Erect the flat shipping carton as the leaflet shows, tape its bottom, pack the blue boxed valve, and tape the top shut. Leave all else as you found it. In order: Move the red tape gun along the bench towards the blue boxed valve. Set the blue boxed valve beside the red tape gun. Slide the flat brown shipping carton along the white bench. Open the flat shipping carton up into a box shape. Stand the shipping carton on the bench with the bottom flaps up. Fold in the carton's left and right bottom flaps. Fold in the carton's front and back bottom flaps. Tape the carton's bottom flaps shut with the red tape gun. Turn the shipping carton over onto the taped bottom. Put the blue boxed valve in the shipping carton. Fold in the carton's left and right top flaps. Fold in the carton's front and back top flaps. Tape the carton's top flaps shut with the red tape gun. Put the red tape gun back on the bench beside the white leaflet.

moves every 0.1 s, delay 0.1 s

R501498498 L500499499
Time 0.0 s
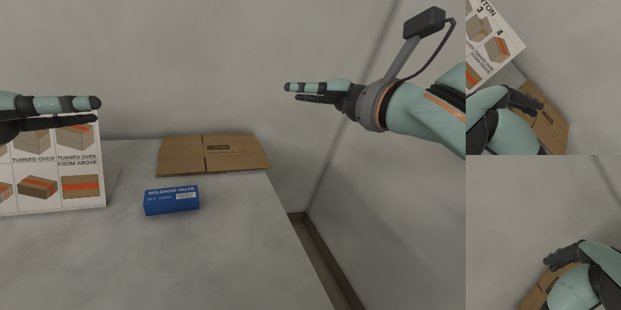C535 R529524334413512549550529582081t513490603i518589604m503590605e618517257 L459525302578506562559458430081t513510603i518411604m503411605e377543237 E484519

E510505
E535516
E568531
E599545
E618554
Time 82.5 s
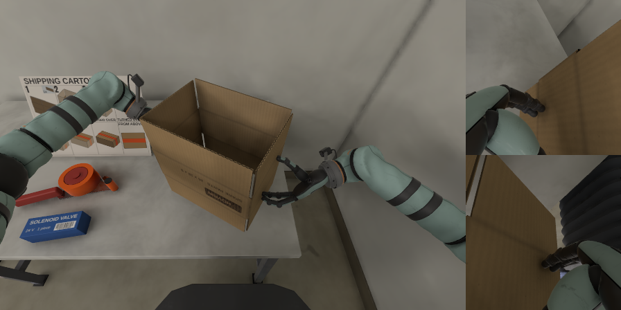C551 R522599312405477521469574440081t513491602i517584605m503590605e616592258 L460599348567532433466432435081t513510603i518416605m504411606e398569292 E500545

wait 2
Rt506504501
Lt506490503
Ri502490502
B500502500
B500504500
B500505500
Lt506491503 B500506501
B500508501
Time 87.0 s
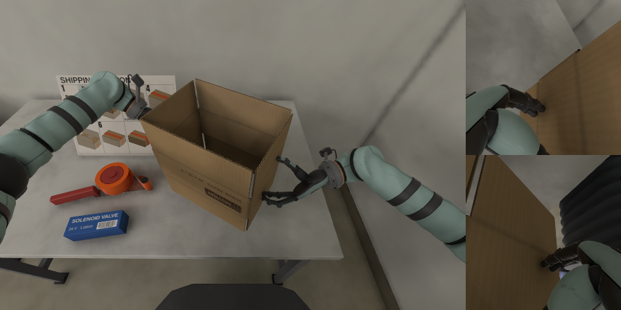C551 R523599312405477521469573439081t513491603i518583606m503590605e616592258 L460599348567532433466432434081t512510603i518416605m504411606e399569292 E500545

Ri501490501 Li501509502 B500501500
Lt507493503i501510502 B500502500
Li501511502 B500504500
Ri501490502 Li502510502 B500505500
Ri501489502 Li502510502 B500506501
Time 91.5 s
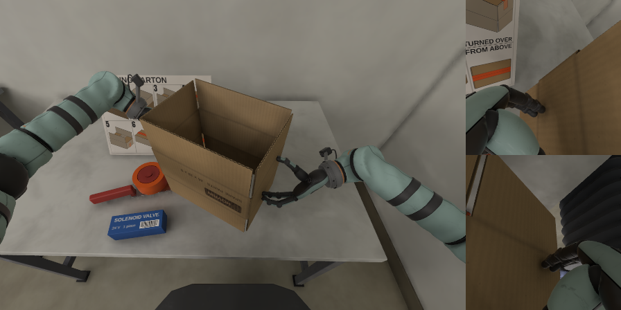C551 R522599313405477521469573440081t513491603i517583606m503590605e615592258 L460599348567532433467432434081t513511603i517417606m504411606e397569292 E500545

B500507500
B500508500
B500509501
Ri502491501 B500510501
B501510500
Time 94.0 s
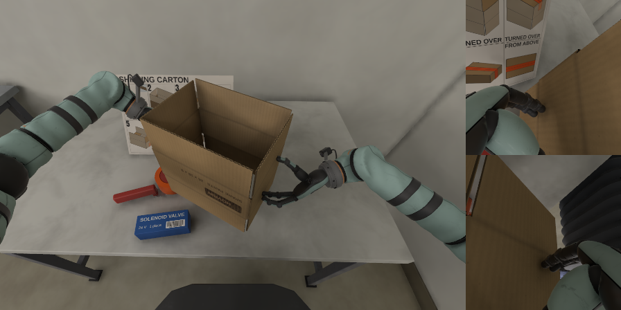C551 R523599312405477521469573440081t513491603i517583606m503590605e616592258 L460599348567532433467432434081t513510603i518416606m504411606e398569292 E500545

B500510500
Lt506492502 B500510501
Lt506493502 B500510501
B500509500
B500508500
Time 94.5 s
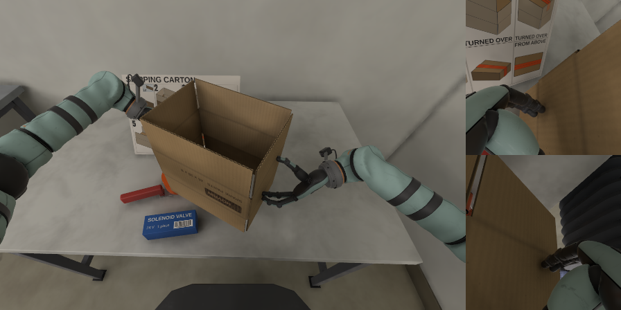C551 R522599312405477521469573439081t513491603i517583606m503590605e616592258 L460599348567532433466432434081t513511603i517417606m504411606e398569292 E500545

B500507501
Lt506493501 B500505501
B500504500
Lt506494501 B500503500
hold
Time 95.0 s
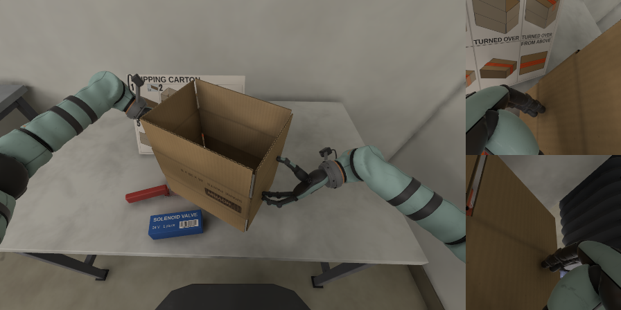C551 R523599312405477521469573439081t513491603i517583606m503590605e616592258 L460599348567532433466432434081t513511603i517417606m504411606e398569292 E500545

B500501500
Lt505497500i502508501 B500502500
B500503500
Lt505498500 B500505500
Lt508498500 B500506500
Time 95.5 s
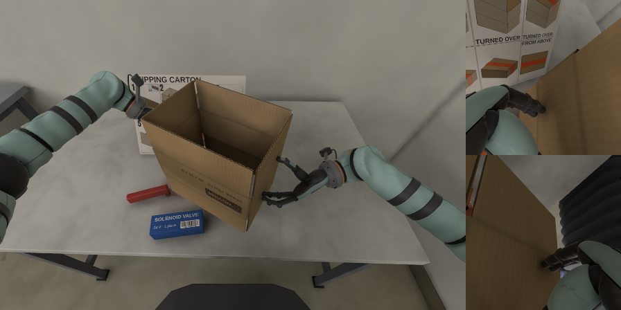C551 R522599312405477521469573439081t513492603i517583606m503590605e615592258 L460599348567532433466432434081t513509603i517417606m504411606e398569292 E500545

B500507501
Li502509502 B500508501
B501509500
Ri503491502 Lt506497501 B501510500
Lt505497500 B500510501
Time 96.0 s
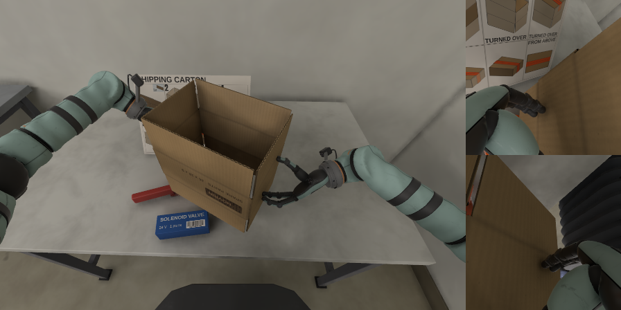C551 R523599312405477521469573439081t513491603i517583606m503590605e616592258 L460599349567532433466433434081t514509603i518417606m504411606e398569292 E500545

B500510501
Li502508501 B500510500
Ri502491501 Li502508501 B500509500
Li502508501 B500509501
Ri501492501 Lt505497501 B500508501
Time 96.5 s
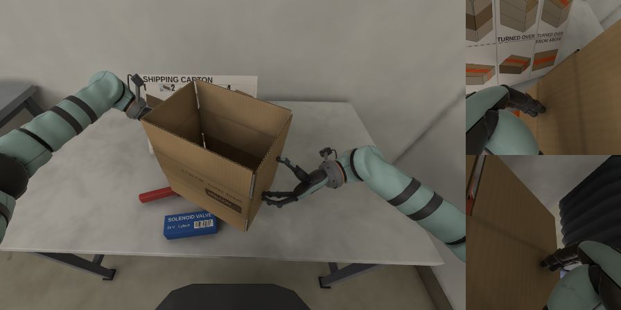C551 R523599312405477521469573439081t513492603i518583606m503590605e616592258 L460599348567532433466433434081t513509602i518417606m504411606e398569292 E500545

R495497501 B500507500
Ri501491502 Li502509502 B500506500
Ri501490502 Li502509502 B500504500
B500503500
hold
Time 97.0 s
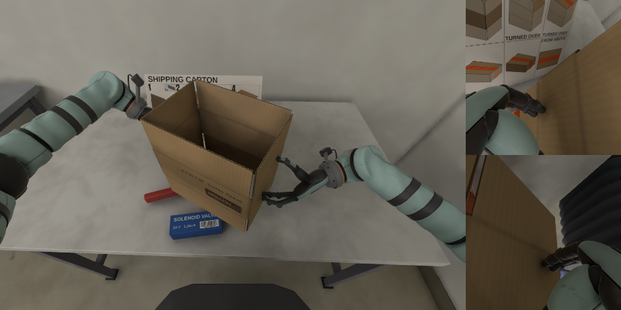C551 R523599312405477521469573439081t513492603i518584606m503590605e616592258 L460599348567532433466432434081t512509603i518418606m504411606e399569292 E500545

Li502508501
Lt505496500 B500501500
B500503501
Lt504497500 B500505501
B500506500
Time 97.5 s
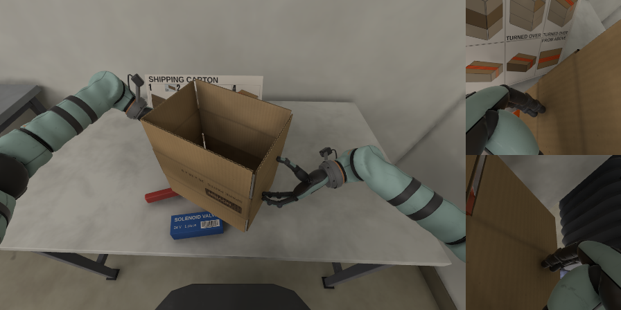C551 R522599312405477521469573439081t513492603i518584606m503590605e615592258 L460599348567532433467432434081t512509602i518417606m504411606e398569292 E500545

B500507500
B501508500
Lt505497501 B501509501
B500510501
Ri501490502 Li502509502 B500510500
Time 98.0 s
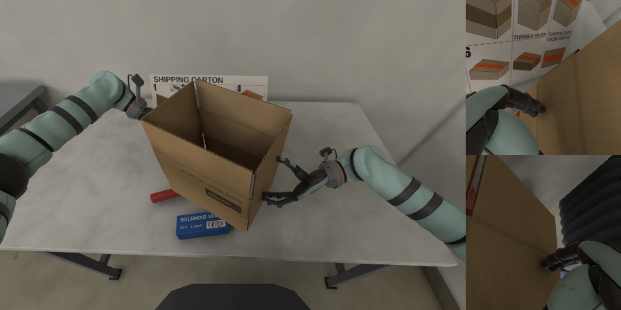C551 R522599312405477521469574439081t513492603i518584606m503590605e616592258 L460599348567532433467432434081t512509602i518417606m504411606e398569292 E500545

B500510500
B500510501
B500509501
B500509500
Ri500491501 B500508500
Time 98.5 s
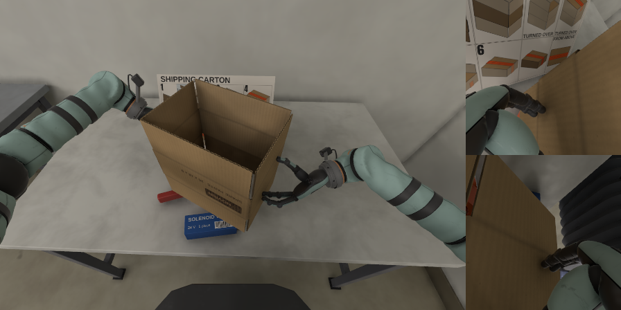C551 R523599312405478521470574440081t513492603i518583606m503590605e616592258 L460599348567532433467432434081t512509602i518417606m504411606e398569292 E500545

Li502508501 B500507501
B500506501
B500504500
Ri501490502 B500503500
hold
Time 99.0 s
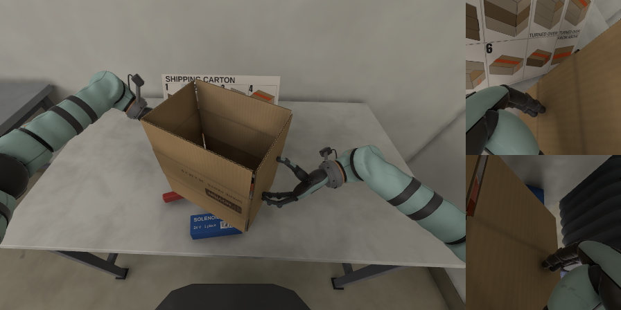C551 R523599312405478521470574440081t512492603i517584605m503590605e616592258 L460599348567532433466432435081t512509602i517417606m504411606e399569292 E500545

Ri502490502
Li502509502
B500501500
B500502500
B500503500
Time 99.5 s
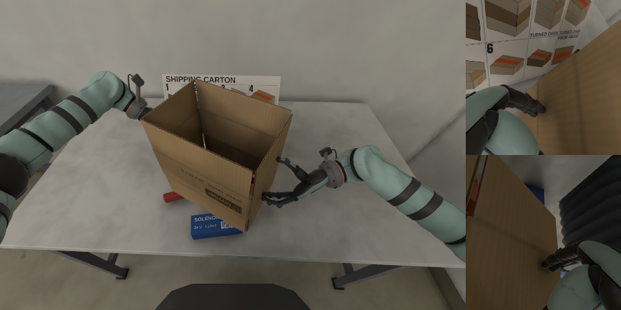C551 R522599312405477521469574440081t512492603i517584606m503590605e615592258 L460599348567532433467432435081t512509603i518417606m504411606e398569292 E500545

B500503500
Li502508501 B500503500
B500504500
B500504500
Ri502490502 B500505501
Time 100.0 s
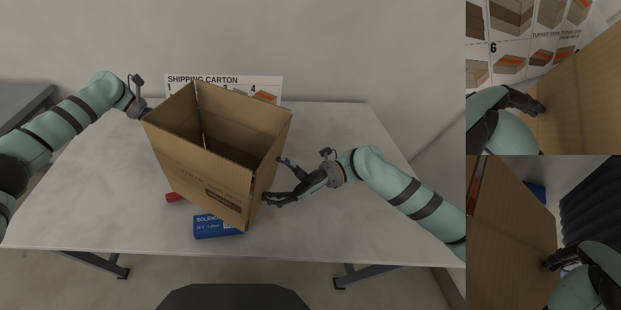C551 R522599312405477521469574439081t512492603i517584606m503590605e616592258 L460599348567532433467432435081t512509603i518417606m504411606e398569292 E500545

B501506501
B501506500
Li502509502 B500506500
B500507500
B500508500
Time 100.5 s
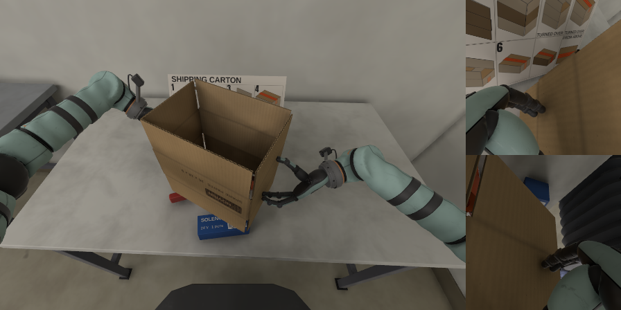C551 R523599312405478521470573439081t512492603i517584606m503590605e616592258 L460599348567532433466432435081t512509603i518417606m504411606e398569292 E500545

B500508501
B500508501
B500509500
Li502508501 B500510500
B500510501
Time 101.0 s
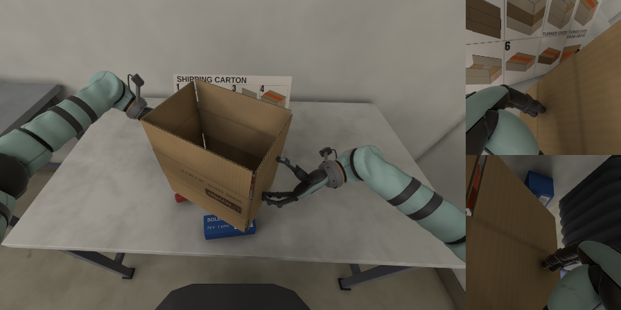C551 R523599312405478521470573439081t512492603i517583606m503590605e615592258 L460599348567532433467432434081t512509603i518417606m504411606e398569292 E500545

B500510501
B500511501
B500512501
B500512500
Li501509502 B501512500
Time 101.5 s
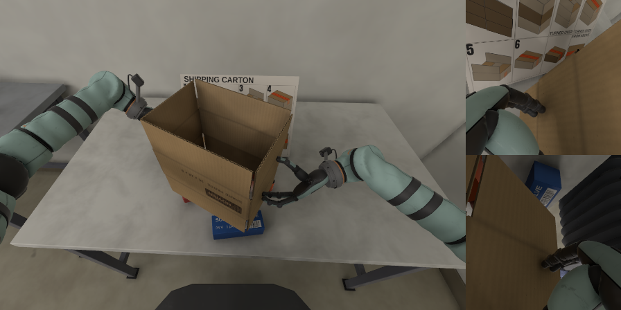C551 R522599312405477521470573439081t512492603i518583606m503590605e616592258 L460599348567532433467432434081t512509603i518417606m504411606e398569292 E500545

B501512501
B500513501
B500513501
B500513501
Li502508501 B500514501
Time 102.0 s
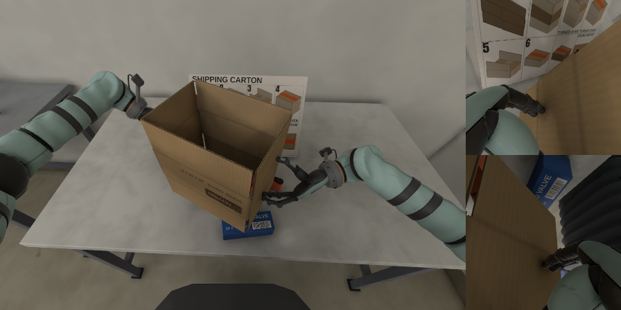C551 R522599312405477521470573439081t513492603i518583606m503590605e616592258 L460599348567532433466432434081t512509603i517417606m504411606e398569292 E500545

B500514501
Li503508501 B500515500
B500515500
B501515501
Li502509502 B501515501
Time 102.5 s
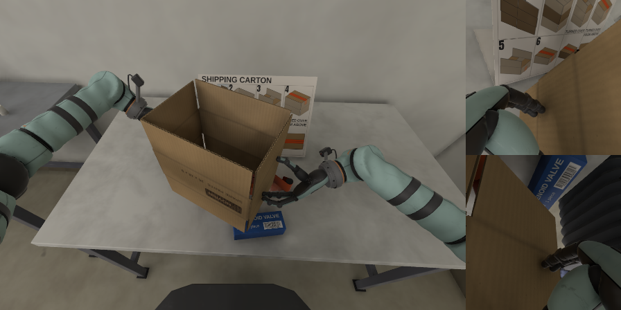C551 R523599312405478521470573439081t513492603i518583606m503590605e616592258 L460599348567532433466432434081t512509603i517417606m504411606e398569292 E500545

B500516501
B500516501
B500516501
B500516501
B500517501
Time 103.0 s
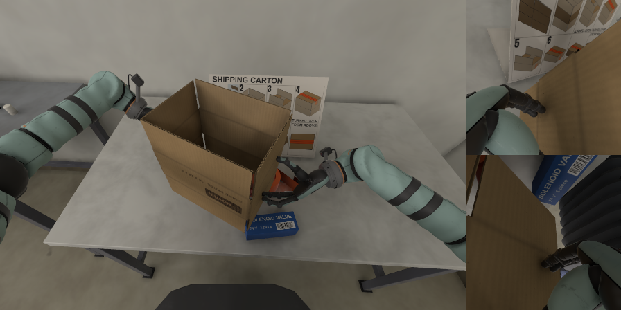C551 R523599312405478521470574439081t513492603i518583606m503590605e616592258 L460599348567532433467432434081t512509603i517417606m504411606e398569292 E500545

B500517501
B501517501
Li502508501 B501517501
B500517501
B500517501
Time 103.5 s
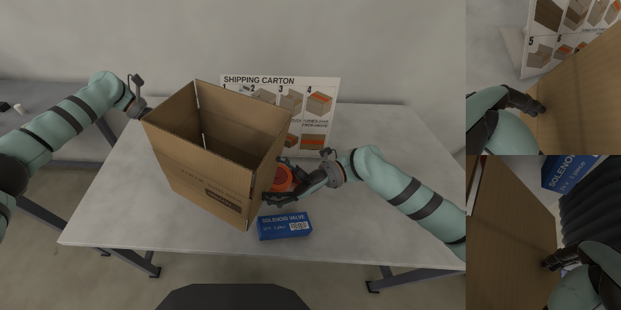C551 R523599312405478521470574439081t513492603i518583606m503590605e615592258 L460599348567532433467432434081t512509603i517417606m504411606e397569292 E500545

B500517501
B500517501
Li502509502 B500517501
B500517501
B501518501
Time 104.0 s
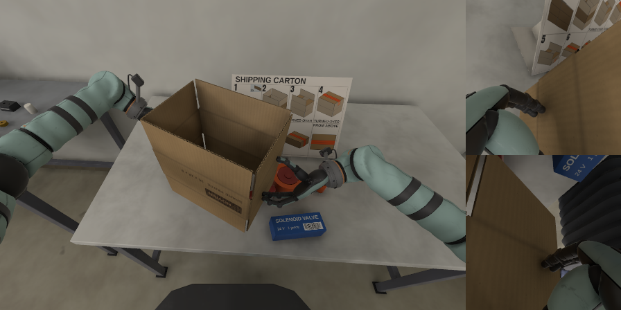C551 R523599312405478521470574439081t513492603i518583606m503590605e616592258 L460599348567532433467432434081t512509603i517417606m504411606e398569292 E500545

B501518501
B500517501
B500517501
B500518501
Li503508501 B500517501
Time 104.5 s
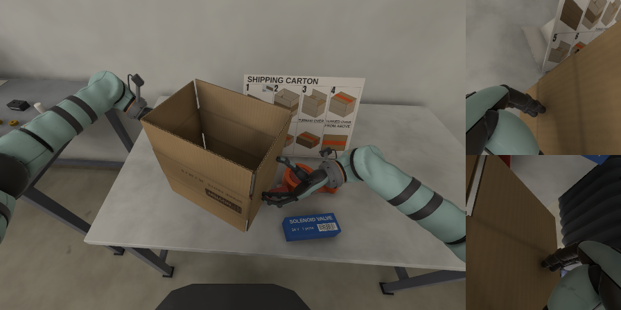C551 R523599312405478521470573439081t513492603i518583606m503590605e616592258 L460599348567532433466432434081t512509603i517417606m504411606e398569292 E500545

B501517501
B501517501
B500517501
Li502509502 B500517501
Li502510502 B500517501
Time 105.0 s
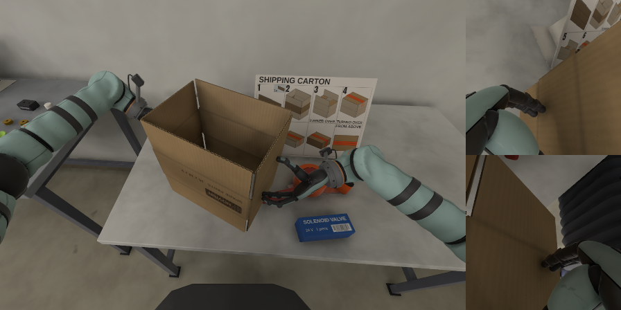C551 R523599312405478521470574439081t512492603i518583606m503590605e616592258 L460599348567532433467432435081t512509603i518417606m504411606e398569292 E500545

Li502509502 B500516501
B500516501
B500516500
B501516500
B501516501
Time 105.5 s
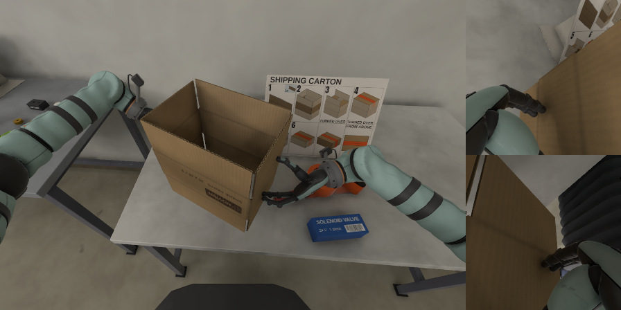C551 R523599312405478521470574439081t512492603i518583606m503590605e616592258 L460599348567532433467432434081t512509603i518417606m504411606e398569292 E500545

Li502508501 B500515501
B500515501
B500515501
B500515501
B500514501
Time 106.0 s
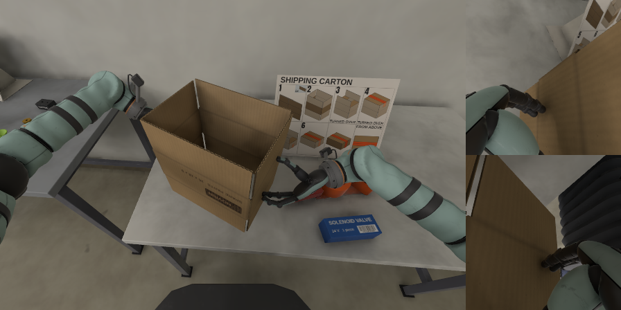C551 R523599312405478521470574440081t512492603i518583606m503590605e616592258 L460599348567532433467432434081t512509603i518417606m504411606e398569292 E500545

Li501509502 B500514501
Ri501490501 B500513501
B501513500
B501513500
Ri501490502 B500512501
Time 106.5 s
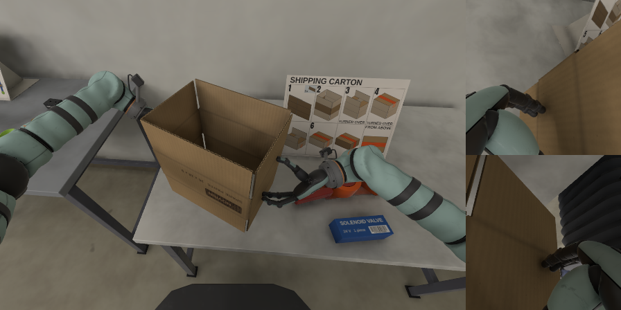C551 R523599312405478521470574439081t513492603i518584605m503590605e616592258 L460599348567532433466432434081t512509603i517417606m504411606e398569292 E500545

Li502508501 B500512501
B500512501
B500511501
B500511500
B500510500
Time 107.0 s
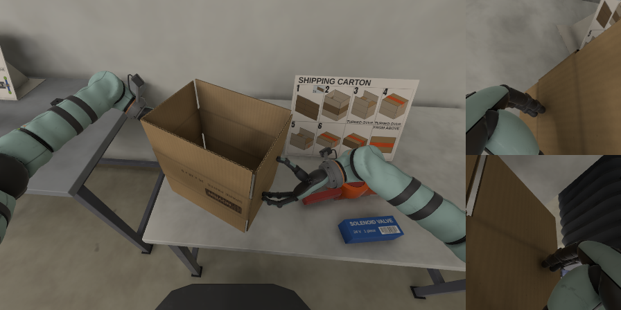C551 R523599312405478521470574439081t513492603i517583606m503590605e615592258 L460599348567532433466432435081t512509603i517417606m504411606e398569292 E500545

B500510501
Li502509502 B500509501
B500509500
B500509500
B501508501
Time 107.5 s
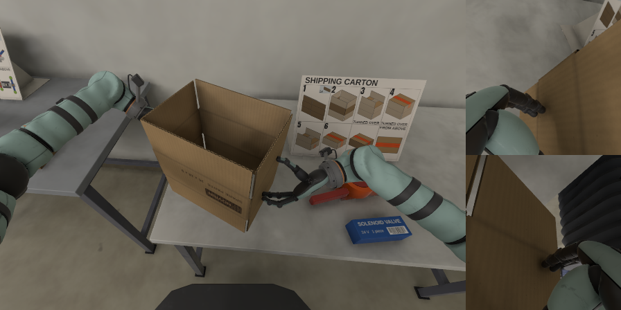C551 R523599312405478521470574439081t513492603i517583606m503590605e616592258 L460599348567532433466432435081t512509603i517417606m504411606e398569292 E500545

B501507501
Li503508501 B500507500
B500507500
B500506500
B500505500
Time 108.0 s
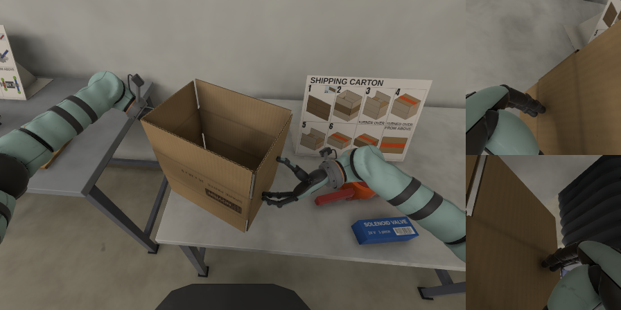C551 R523599312405478521470573439081t512492603i517583606m503590605e615592258 L460599348567532433466432435081t512509603i517417606m504411606e398569292 E500545

B500505501
Li502509502 B500504501
B500504500
B500503500
B500503500
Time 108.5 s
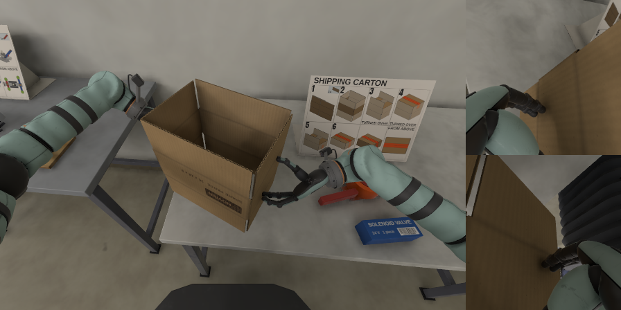C551 R523599312405478521470574440081t512492603i517583606m503590605e616592258 L460599348567532433467432435081t512509603i518417606m504411606e398569292 E500545

hold
B500501500
Li502508501 B500501500
hold
Ri502490502
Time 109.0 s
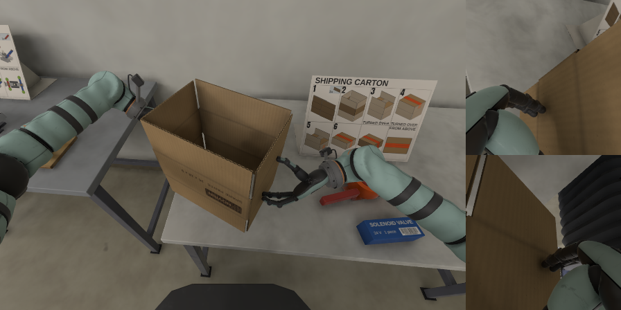C551 R523599312405478521470574440081t512492603i517583606m503590605e616592258 L460599348567532433467432435081t512509603i518417606m504411606e398569292 E500545

hold
hold
Li502509502
hold
hold
hold
hold
hold
Li502508501
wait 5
Li502509502
hold
Ri501491501
hold
hold
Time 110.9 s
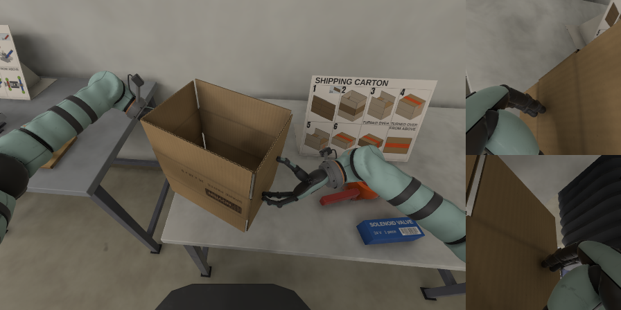C551 R523599312405478521470573439081t512492603i518583606m503590605e616592258 L460599348567532433467432434081t512509603i518417606m504411606e398569292 E500545

Ri501490502
Ri501489502 Li501508501
hold
Ri501490502
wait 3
Li502508502
Li502509502
R495502501 L505504495
R494516501i502490502 L505518496i503509501
R494528502 L505530497i503508501
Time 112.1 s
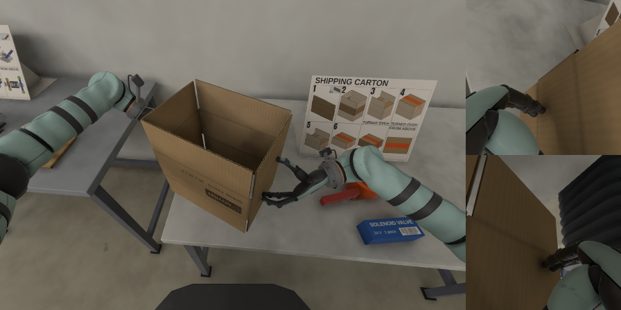C551 R522600312405477521470574439081t513492603i517583606m503590605e616593258 L460600348567532433466432435081t512509603i517418606m504411606e398570292 E500545

R494532502 L505533497
R494529502 L505531496
R494525501i502491501 L505527496
R494519501 L505521495i502509502
R494508501 L505510495
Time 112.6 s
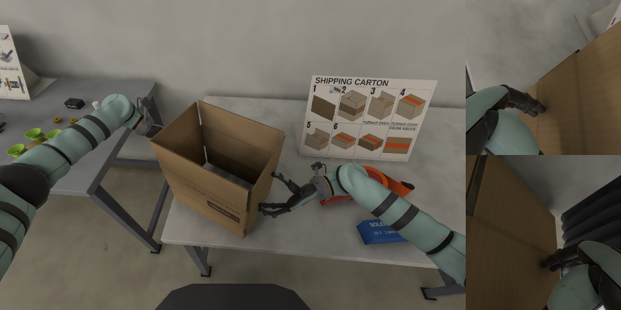C551 R522617313405477520469573439081t513492603i518583606m503590605e611599256 L459617349567532433466432435081t512509603i518417606m504411606e403578292 E500545

hold
R495500501i503491502
Ri503491502 L507502496i500506501
hold
Ri504493501 Li499504500
Li499503500
Ri504494501 Li499502500
Ri505494501 Li499503501
